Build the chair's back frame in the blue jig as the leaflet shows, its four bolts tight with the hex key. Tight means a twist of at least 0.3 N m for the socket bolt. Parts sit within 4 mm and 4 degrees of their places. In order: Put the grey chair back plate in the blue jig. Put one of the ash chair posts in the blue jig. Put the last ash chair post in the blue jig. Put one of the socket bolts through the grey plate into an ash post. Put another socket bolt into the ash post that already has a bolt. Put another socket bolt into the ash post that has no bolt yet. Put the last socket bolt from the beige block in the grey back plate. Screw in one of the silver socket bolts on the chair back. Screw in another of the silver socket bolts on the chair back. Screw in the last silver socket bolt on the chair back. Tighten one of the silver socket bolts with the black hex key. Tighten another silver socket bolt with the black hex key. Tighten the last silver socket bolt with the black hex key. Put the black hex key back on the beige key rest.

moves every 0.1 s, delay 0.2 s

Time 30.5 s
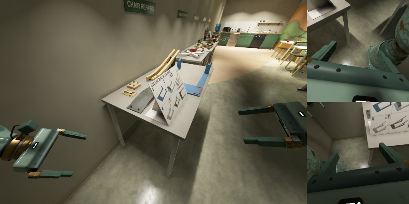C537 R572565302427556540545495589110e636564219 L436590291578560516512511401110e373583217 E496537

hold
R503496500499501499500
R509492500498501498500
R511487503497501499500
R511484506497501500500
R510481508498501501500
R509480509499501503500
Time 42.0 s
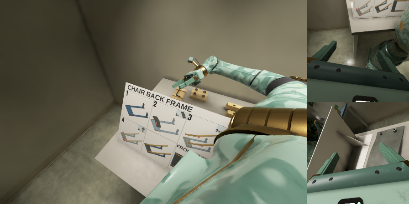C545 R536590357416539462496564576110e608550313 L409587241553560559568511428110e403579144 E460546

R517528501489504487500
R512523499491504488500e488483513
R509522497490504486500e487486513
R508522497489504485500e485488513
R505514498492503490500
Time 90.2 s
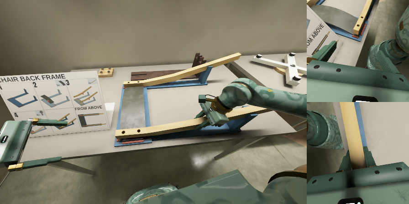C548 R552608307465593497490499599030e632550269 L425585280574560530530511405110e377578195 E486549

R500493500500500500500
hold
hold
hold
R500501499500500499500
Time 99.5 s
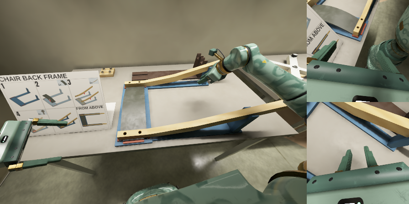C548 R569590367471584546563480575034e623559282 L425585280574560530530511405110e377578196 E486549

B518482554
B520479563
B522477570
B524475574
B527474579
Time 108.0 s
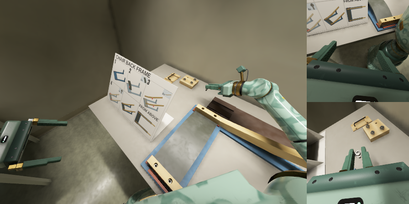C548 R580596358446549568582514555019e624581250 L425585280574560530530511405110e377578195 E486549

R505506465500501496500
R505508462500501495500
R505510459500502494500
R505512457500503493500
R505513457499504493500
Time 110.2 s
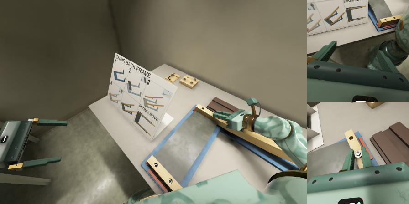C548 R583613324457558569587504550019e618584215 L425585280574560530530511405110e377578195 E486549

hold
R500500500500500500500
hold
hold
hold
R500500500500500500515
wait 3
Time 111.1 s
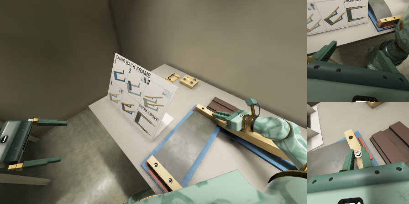C548 R583612324457558570587504550035e618584214 L425585280574560530530511405110e377578195 E486549

R500499500
R501491497
R503480495
R503476498501501501500
R502478506502502503500
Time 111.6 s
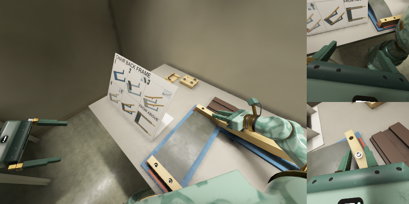C548 R584609323457558570587504550034e619583214 L425585280574560530530511405110e377578195 E486549

R501479522503502505500
R501479538504503506500
R500484552504503505500
R499490559503503504500
R499496559
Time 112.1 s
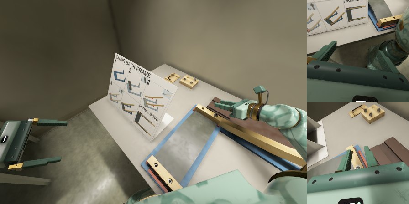C548 R584598341456550575588509546034e622584227 L425585280574560530530511405110e377578195 E486549

R499499555501503500500
R499502549500503500500
R499504543500503500500
R500505539500503499500
R499506537500503498500
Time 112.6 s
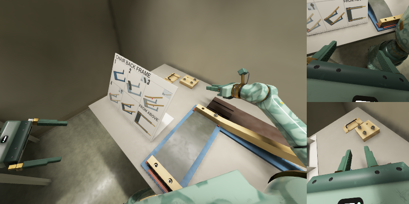C548 R583598368459549577590510542034e622583254 L425585280574560530530511405110e377578195 E486549

R498507535499504498500
R498508534499504498500
R498509535499504498500e480505531
R498510535498505497500e477505532
R497511534498505496500
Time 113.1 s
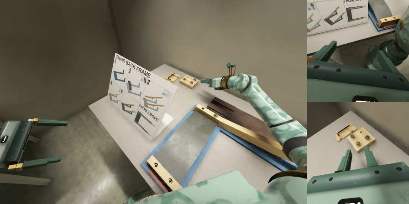C548 R583602385465552578593508537034e615584272 L425585280574560530530511405110e377578195 E486549

R497512533498506496500
R497512530498506496500
R497512526498506496500
R498513524499507496500
R497513522499507496500
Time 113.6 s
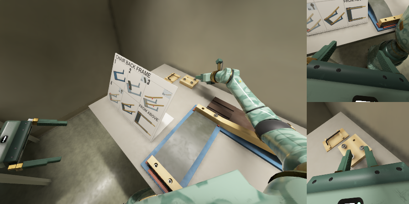C548 R582608402476557579596503527034e603583287 L425585280574560530530511405110e377578195 E486549

R497509515499505496500
hold
hold
hold
hold
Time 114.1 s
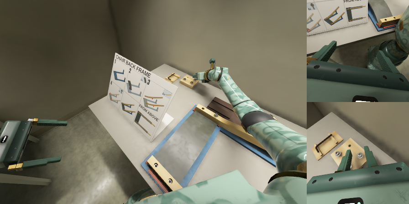C548 R582612408484559579598499520034e596583292 L425585280574560530530511405110e377578195 E486549

hold
R500508502
R500516504
R500517504
R500513502
R499507501
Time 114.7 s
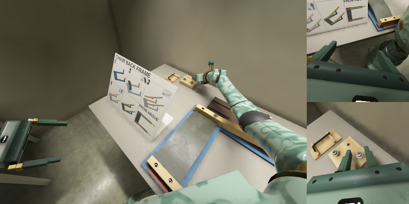C548 R581617409484559579598499520034e594584293 L425585280574560530530511405110e377578195 E486549

R500502500
hold
R501499499499500500476
hold
R500499500
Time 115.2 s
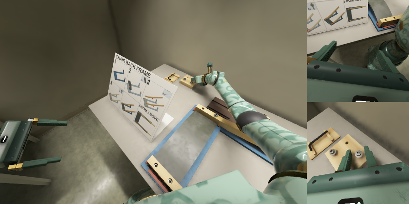C548 R581619410484559579598499521020e593584294 L425585280574560530530511405110e377578195 E486549

hold
hold
hold
R500490500
R500479499
R499470495502497502500
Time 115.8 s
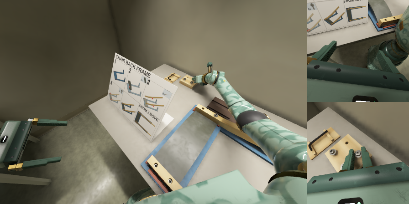C548 R581619410484560579598499521019e593583294 L425585280574560530530511405110e377578195 E486549

R497468490504495503500
R496468479506492504500
R495472468506489505500e527506471
R494477459506488504500
R493482455505489503500
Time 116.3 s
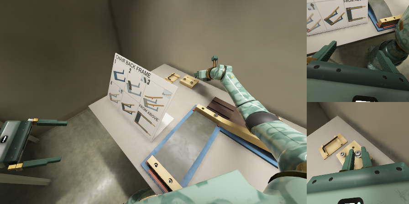C548 R580602402473553581595502531019e604583286 L425585280574560530530511405110e377578195 E486549

R493488450503491502500
R493492449501492501500
R493496449500493499500
R493499450499494499500
R494503451498496498500
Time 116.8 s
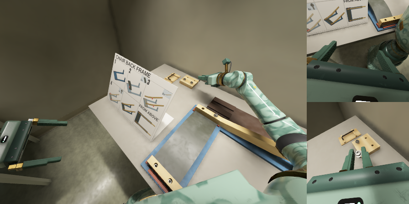C548 R576596379461548579590502544019e619583265 L425585280574560530530511405110e377578195 E486549

R494506452498497498500e510500462
R495508453497498498500e506502462
R496510454496499497500
R496513454495500496500
R496515456495501496500
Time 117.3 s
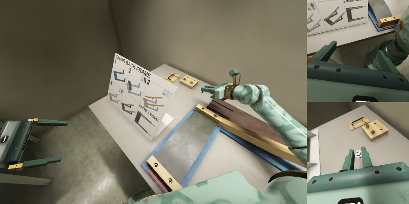C548 R573599351458553574587500549019e624583245 L425585280574560530530511405110e377578195 E486549

R497515466496502497500
R498514479497502498500
R499509490
hold
hold
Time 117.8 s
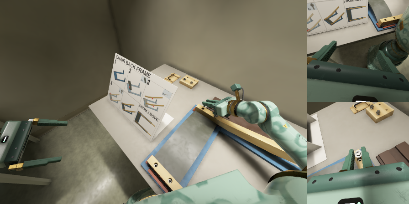C548 R571606337462559571588499547019e623584233 L425585280574560530530511405110e377578195 E486549

R501500500
hold
R499504500498500501500
R498508500497500502500
R498510500498500502500
R499509500
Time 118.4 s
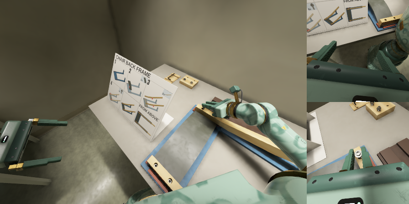C548 R571608336462560570588502547019e623584233 L425585280574560530530511405110e377578195 E486549

R500507500
R500507500
R500506500
R501505500
hold
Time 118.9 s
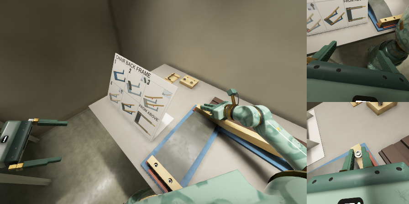C548 R571612336461560570588503547019e622586232 L425585280574560530530511405110e377578195 E486549

R500501499
hold
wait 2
R500500500499500500515
hold
hold
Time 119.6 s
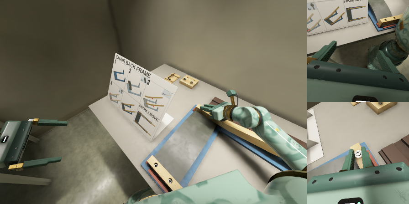C548 R571613336461561569588503547019e622586232 L425585280574560530530511405110e377578195 E486549

hold
R500497499
R502488497
R504479495501500500500
R503478499502501503500
R502482507502503506500
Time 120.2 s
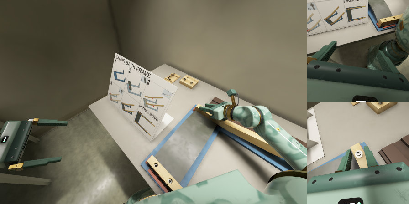C548 R571610336461561569588503547034e623584232 L425585280574560530530511405110e377578195 E486549

R501485524503504507500
R500487539503505507500
R498491547502505506500
R498494550502504504500
R497497549501503502500
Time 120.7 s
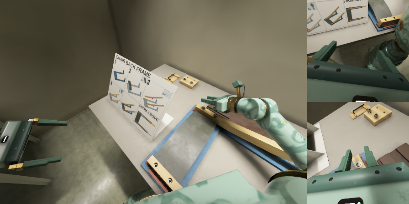C548 R572601350460553575591511541034e621587243 L425585280574560530530511405110e377578195 E486549

R496499547501503500500
R496501547500503499500
R496503545500502499500
R495505543500502498500
R494506541500502497500
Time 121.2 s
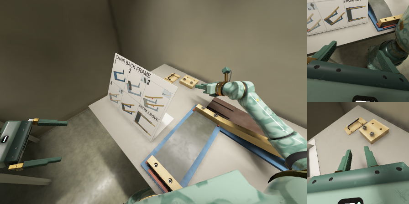C548 R570601373463552577592512537034e614588266 L425585280574560530530511405110e377578195 E486549

R493508540499501497500
R492509539499501496500
R492510534499501496500
R492510529499501496500
R492511526499501496500
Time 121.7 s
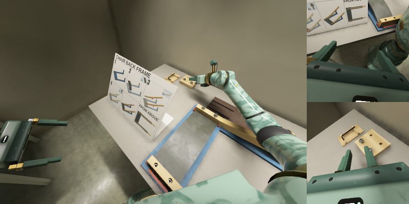C548 R567605394467555577594507535034e602586284 L425585280574560530530511405110e377578195 E486549

R492511524499501495500
R492512522499501495500
R493512519500500495500
R495508512500500497500
hold
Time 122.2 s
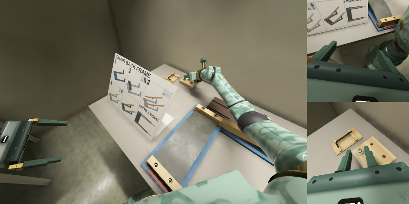C548 R563611407472559576594501533034e591583295 L425585280574560530530511405110e377578195 E486549

hold
hold
hold
hold
R500508502
R500515504
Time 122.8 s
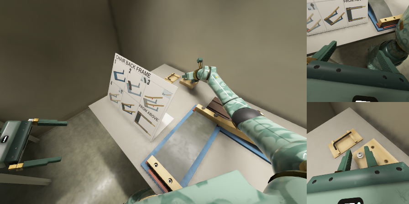C548 R562612409474559576594499533034e589583296 L425585280574560530530511405110e377578195 E486549

R499517504
R500513503
R500507501
hold
hold
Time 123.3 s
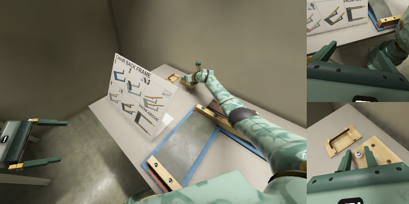C548 R562619411474559576594499533034e586584298 L425585280574560530530511405110e377578195 E486549

R500499500499501500476
hold
R500500500500500500500
R500500499
hold
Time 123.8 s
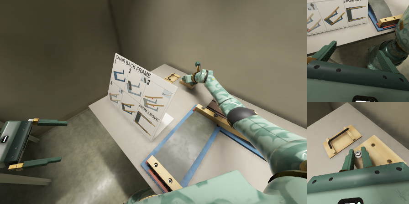C548 R562619411474560576595499533019e585584298 L425585280574560530530511405110e377578195 E486549

hold
hold
R500490500
R500479499
R498470495500497500500e510495499
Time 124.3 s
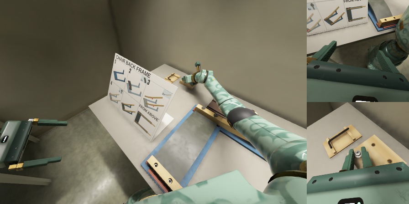C548 R562618411474560576594499533019e586583298 L425585280574560530530511405110e377578195 E486549

R496468488499492501500e516494497
R492469473497484500500e526492492
R487473458496477498500
R482479445496471496500
R480484437495468495500
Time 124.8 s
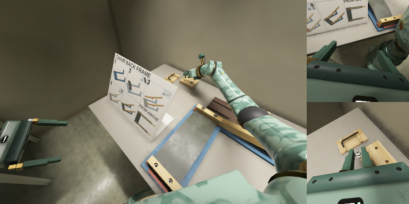C548 R558602401460562567586499551019e597580294 L425585280574560530530511405110e377578195 E486549

R478488433496467494500
R478491433497467495500
R478494432497467497500e520491486
R478496432497468498500
R478498432498469499500
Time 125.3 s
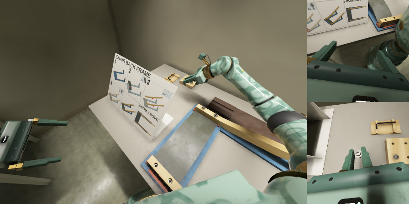C548 R546596364436570530540497592019e613574285 L425585280574560530530511405110e377578195 E486549

R478498432498469499500
R477499433499470501500
R477500434499472502500
R477501434499473503500
R477502435498474503500e499507495
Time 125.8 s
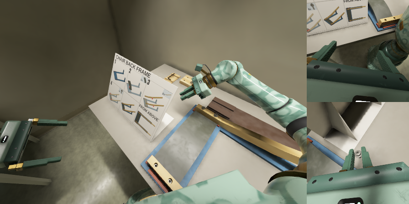C548 R535596332430571497494498600019e619570279 L425585280574560530530511405110e377578195 E486549

R476504435498475504500
R475504436498477505500
R474505437497479505500
R474506439497481505500
R472507440497483504500
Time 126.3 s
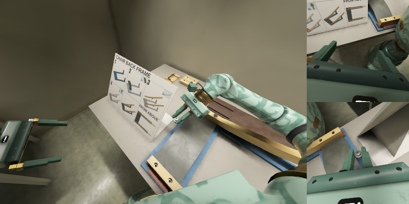C548 R522598299433566466453498588019e617575278 L425586280574560530530511405110e377578195 E486549

R471508441497486504500
R470510445497489503500
R471511451497492502500
R478511466497495500500
R487510481498497500500
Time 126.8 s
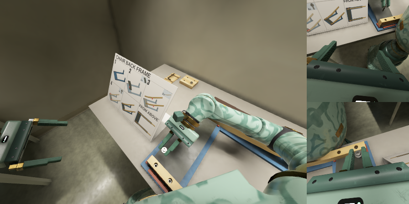C548 R507603270440560447434500575019e607588278 L425586280574560530530511405110e377578195 E486549

R494506492
Re497505497
R500500499
hold
R500500500
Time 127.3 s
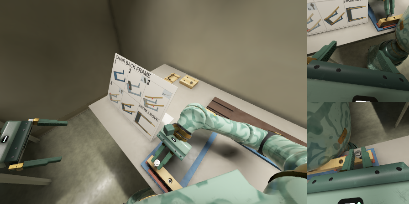C548 R503606265441559444432501573019e603592277 L425585280574560530530511405110e377578195 E486549

R499503500501500500500
R497506499
R497508499
R498508500
R500507500
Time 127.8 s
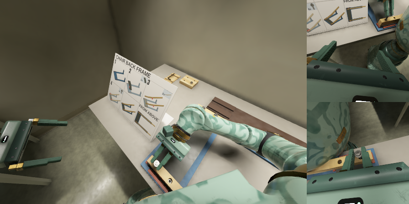C548 R502608265441559445432501573019e602592277 L425585280574560530530511405110e377578195 E486549

R500507500
R500506500
R500505500
R500504500
R500504499
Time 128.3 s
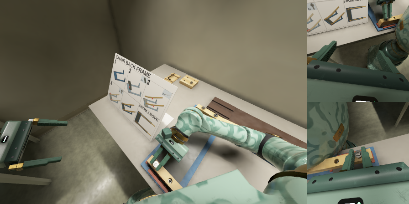C548 R502612265441560445432501573019e603593276 L425585280574560530530511405110e377578195 E486549

hold
R500501500
hold
hold
R500500500501500500515
hold
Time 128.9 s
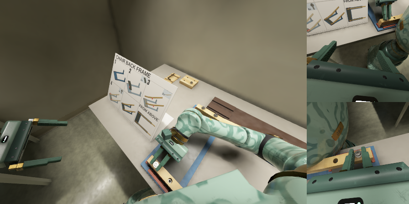C548 R502613265441559445432500573019e603593275 L425585280574560530530511405110e377578195 E486549

hold
hold
R502494501
R505483503
R508477507499501500500
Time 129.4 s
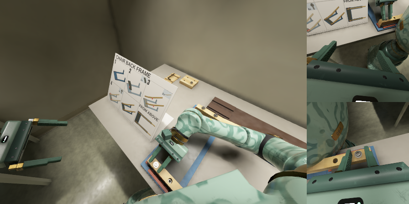C548 R503611265441560445432500573034e603593276 L425585280574560530530511405110e377578195 E486549

R509480511
R513484518498503499500
R519485528497506497500
R525485538497509496500
R528487545498513495500
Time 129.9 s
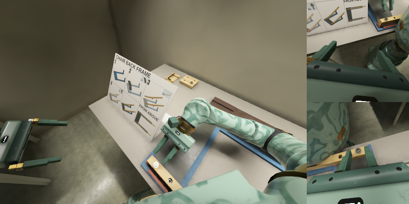C548 R509602273440560447436503577034e608586279 L425585280574560530530511405110e377578195 E486549

R528489550499516494500e519479498
R528491554499519492500e517481497
R529494556499522492500
R530496558499524492500
R529499559500525493500
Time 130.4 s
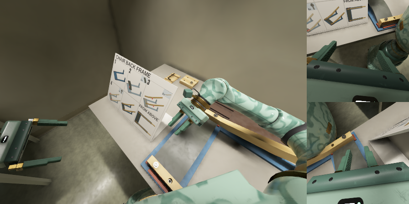C548 R524597301433566465463512592034e618574278 L425585280574560530530511405110e377578195 E486549

R529501561501527493500
R530503563501529494500
R530505563502530495500
R529507562502531496500
R530508564503532497500
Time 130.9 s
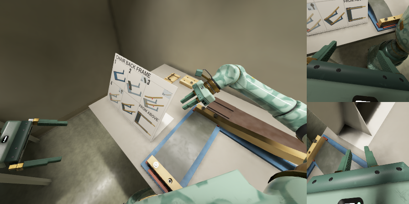C548 R540597332432573499512513598034e622569277 L425585280574560530530511405110e377578195 E486549

R530510564504532498500e492511504
R530511565506532499500
R530513564507532500500
R530514564508532501500
R528515559509529502500
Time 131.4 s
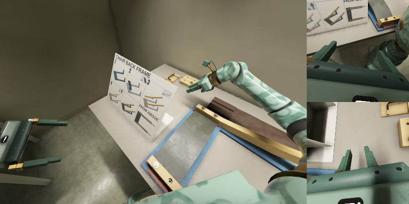C548 R556602366445573540564506577034e617573280 L425585280574560530530511405110e377578195 E486549

R524515551509525502500
R519512540508520502500
R515510532507516501500
R513510527506514501500
R512510526507513501500
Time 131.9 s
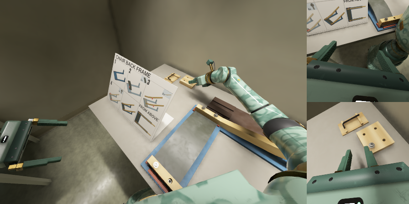C548 R569609392466564569590501543034e608581284 L425585280574560530530511405110e377578195 E486549

R509509521506510501500
R504505510503506500500
hold
hold
hold
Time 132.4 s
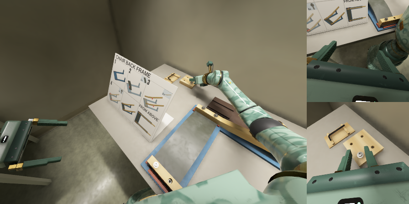C548 R573612399474559577595500532034e602585286 L425585280574560530530511405110e377578195 E486549

hold
R500508503
R501515505
R500517504500499499500
R500513503
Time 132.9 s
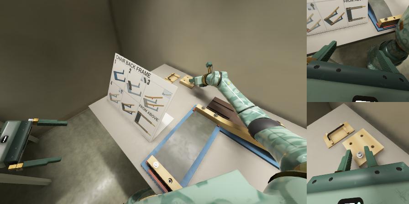C548 R573615400474559576595500532034e600586287 L425585280574560530530511405110e377578195 E486549

R499507502500500500500
hold
hold
R501499499
R501499499500500500476
hold
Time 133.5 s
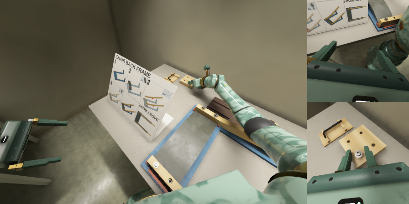C548 R572619401474559576595499533034e599586288 L425585280574560530530511405110e377578195 E486549

hold
hold
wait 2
R500491500
R500483500
R499477498500499499500e505495501
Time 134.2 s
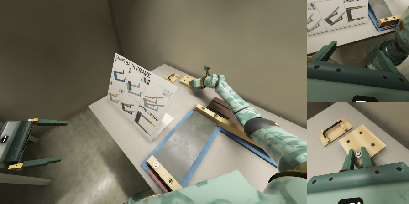C548 R573619401474560576595499533019e599586288 L425585280574560530530511405110e377578195 E486549

R497476495500497499500
R491478487499493498500
R484482477497489496500
R477488466496486497500
R474493460496485498500
